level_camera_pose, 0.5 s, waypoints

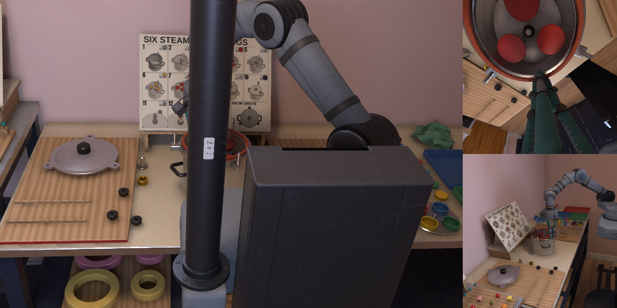R -37 692 1078, -2 100 -3, 100 2 7, 13. Base. Camera 864, 4 54 84, 100 -7 0
R491673519498600497600502507013 B500500500

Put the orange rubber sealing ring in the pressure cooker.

R491674519498600496600502507010 B500499500
